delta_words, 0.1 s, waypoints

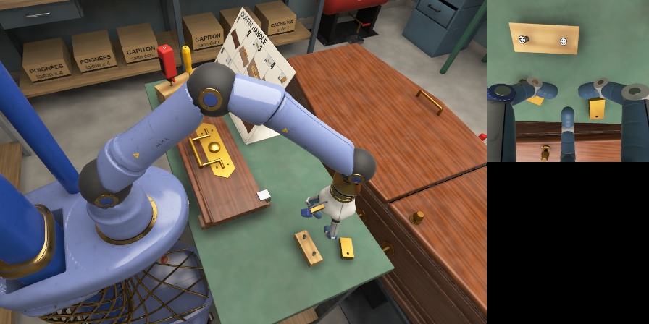R 242 745 375, -1 100 0, 9 0 100, 31, tips 0 -23 133, 20 12 133, -21 12 133. Base. Camera 809, 2 79 61, 100 -2 0

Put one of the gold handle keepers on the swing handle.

R right 60 down 9 near 20 tipright 1 open 1t500499500i501500500m500501500 B501501500
